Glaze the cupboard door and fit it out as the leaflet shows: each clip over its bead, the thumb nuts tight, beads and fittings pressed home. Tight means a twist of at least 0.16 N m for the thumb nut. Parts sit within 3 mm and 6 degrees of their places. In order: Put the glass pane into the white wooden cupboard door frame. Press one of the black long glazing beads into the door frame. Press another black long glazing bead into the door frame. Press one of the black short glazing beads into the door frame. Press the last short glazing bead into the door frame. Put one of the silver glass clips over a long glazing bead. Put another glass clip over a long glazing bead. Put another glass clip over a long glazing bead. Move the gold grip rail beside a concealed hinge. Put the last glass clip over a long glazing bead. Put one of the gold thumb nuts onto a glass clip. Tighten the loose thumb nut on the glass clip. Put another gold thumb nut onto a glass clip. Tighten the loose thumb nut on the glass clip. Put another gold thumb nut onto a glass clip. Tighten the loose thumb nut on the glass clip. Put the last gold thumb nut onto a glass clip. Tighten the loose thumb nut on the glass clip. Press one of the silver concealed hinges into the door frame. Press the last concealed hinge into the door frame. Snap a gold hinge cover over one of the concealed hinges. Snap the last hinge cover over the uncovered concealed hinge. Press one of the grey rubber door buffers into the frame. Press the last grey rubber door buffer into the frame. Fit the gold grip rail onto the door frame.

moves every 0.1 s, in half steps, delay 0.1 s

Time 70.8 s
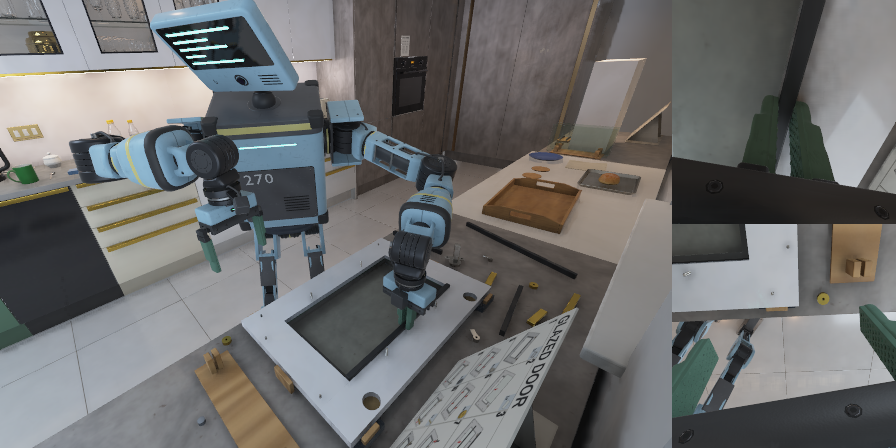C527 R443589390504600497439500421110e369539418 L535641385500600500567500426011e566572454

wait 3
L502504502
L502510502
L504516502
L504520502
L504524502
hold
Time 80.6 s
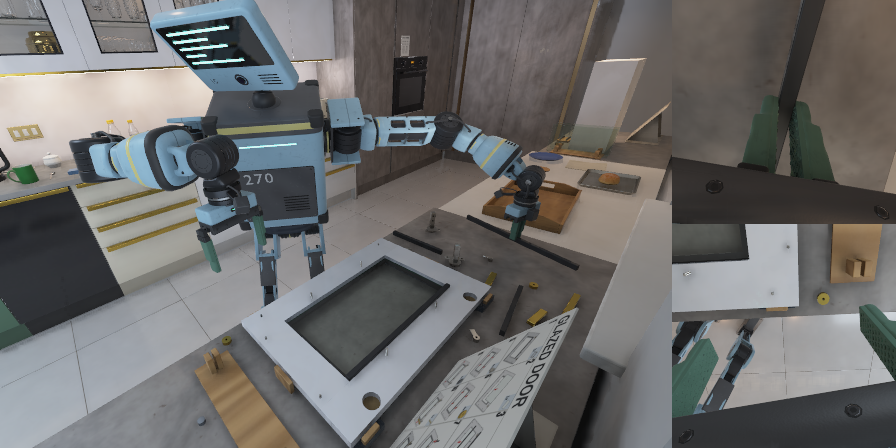C527 R443589390504600497439500421110e369539418 L649639477500600500589500545011e591553517

L462420495500508500500
L435446483500516502500
L416472476500524502500
L408492470500528502500
L410498468500528502500e492492527
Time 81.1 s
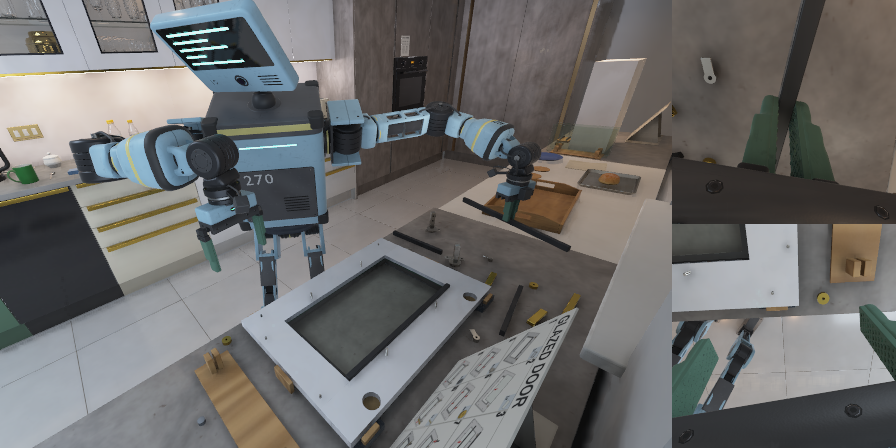C527 R443589390504600497439500421110e369539418 L636621474500600500594500535011e588546531

L410502468498528502500
L408502468498528500500
L408502468500526500500
L405498467500528502500
L406498469500528502500e502506494
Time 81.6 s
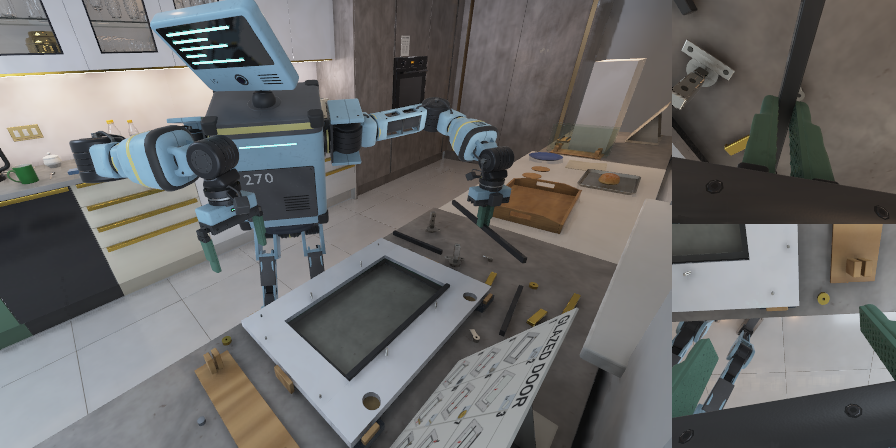C527 R443589390504600497439500421110e369539418 L611621466501600500600499509011e587544536

L404500469500528500500e503510490
L406498469500526500500
L406496469500526502500
L406498469500526502500
L408500468500522500500
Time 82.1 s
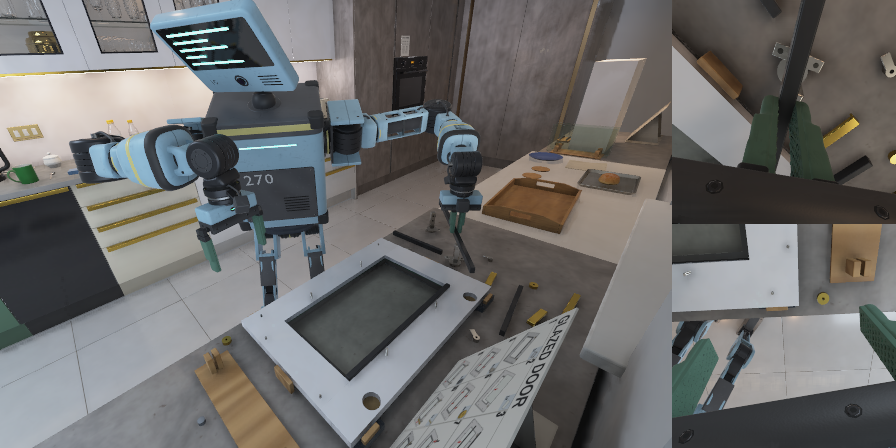C527 R443589390504600497439500421110e369539418 L586621457500600500599500484011e588545532

L406502469500520500500
L405504467500520500500
L405504467500520502500
L407504466500518502500
L408504468500518500500
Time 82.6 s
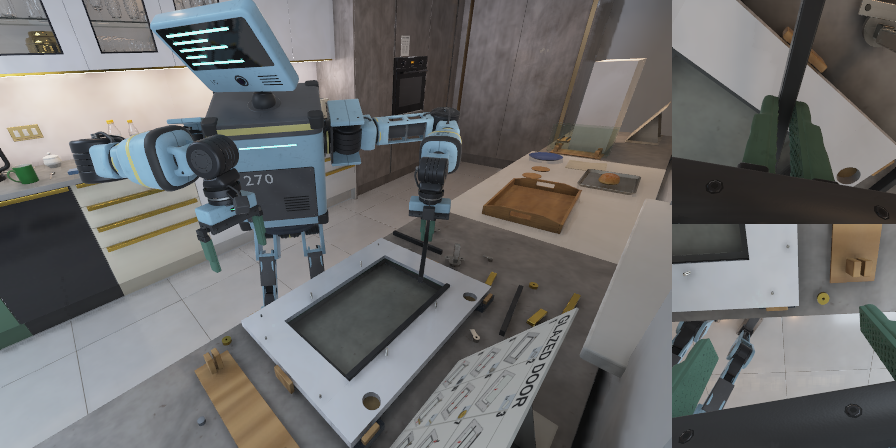C527 R443589390504600497439500421110e369539418 L561621448500600500594500465011e591551518

L406506471500520500500
L406504469500520500500e492532408
L407502464500518500500
L409500464500518500500
L410504468500518502500
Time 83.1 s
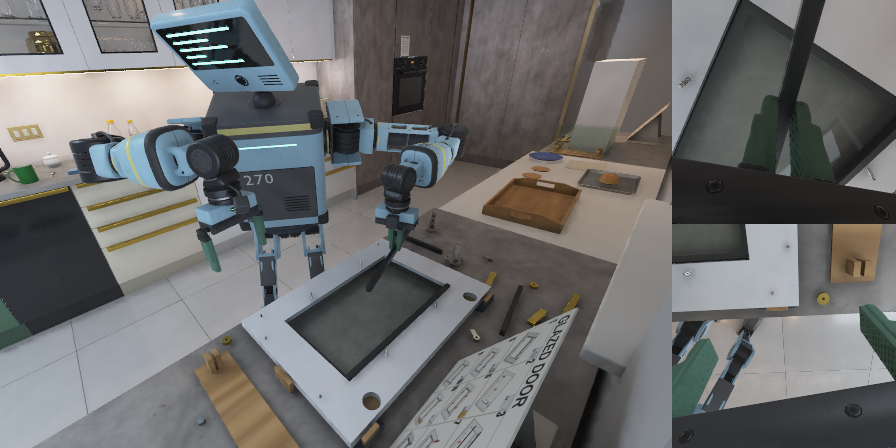C527 R443589390504600497439500421110e369539418 L535622439500600500586499449011e589560494

L410506468498518502500
L408508468500520500500
L407508466500520500500
L409514466500518500500e442522414
L428538473498516502500
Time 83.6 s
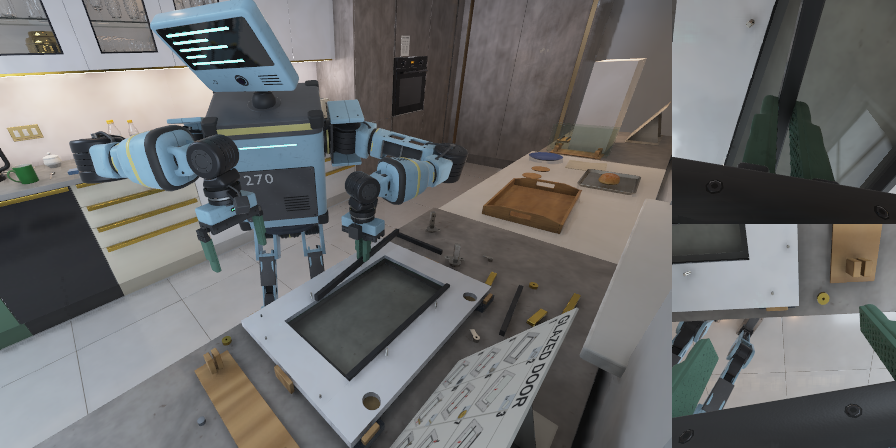C527 R443589390504600497439500421110e369539418 L511624431500600500575500434011e578569468

L447558482496516502500
L471560492498510502500
L492544497498506502500
L500524498
L502508500
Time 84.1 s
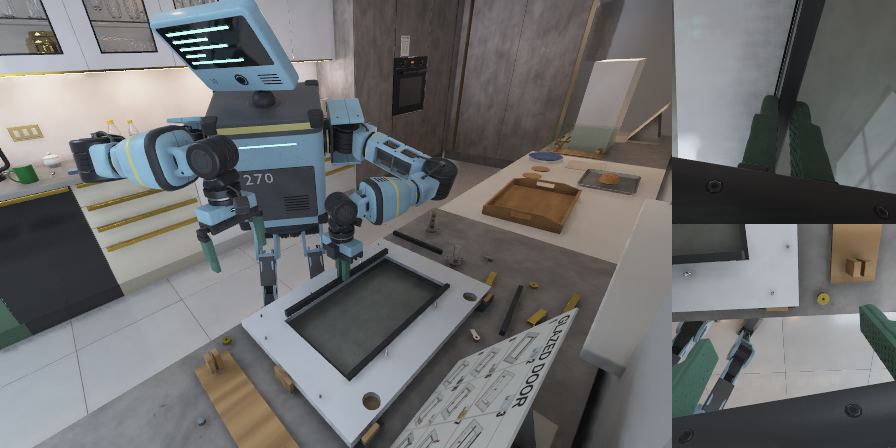C527 R443589390504600497439500421110e369539418 L498636426499600499567500426011e569576459

hold
hold
L500500500
L498502498
hold
L498502498
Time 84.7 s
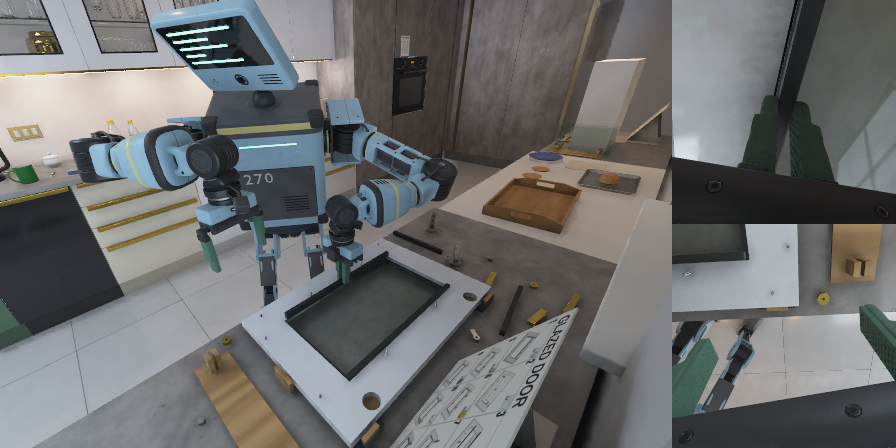C527 R443589390504600497439500421110e369539418 L498637426498600498567500426011e569577459

L498504498
hold
L500504500
hold
L500504500
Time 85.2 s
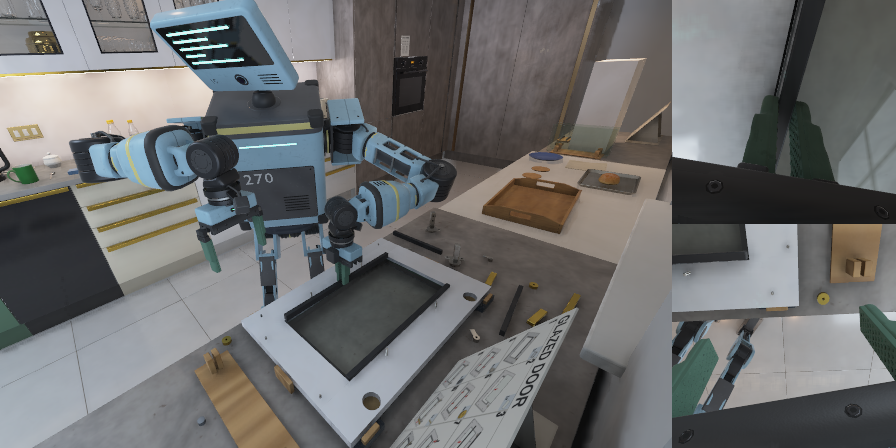C527 R443589390504600497439500421110e369539418 L498638425498600498567500426011e569577459

L498504498
hold
hold
hold
L502500502
hold
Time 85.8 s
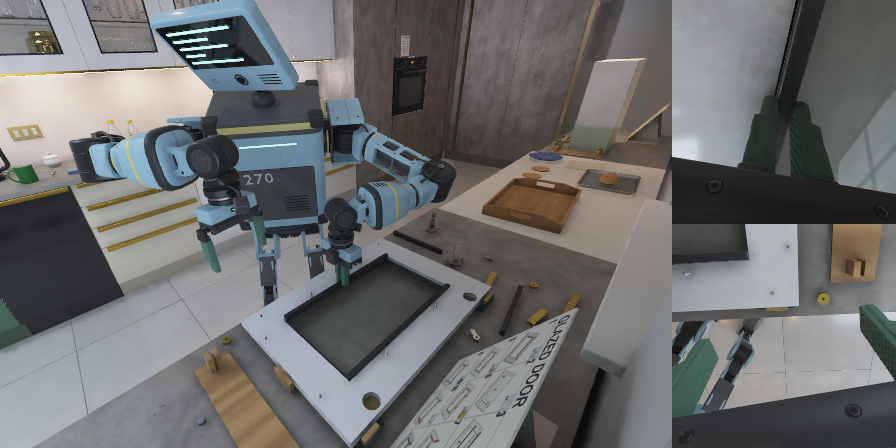C527 R443589390504600497439500421110e369539418 L498639425498600498567500426011e568578458

L502500502
L502500502
L502500502
L502500502
L504500504
hold
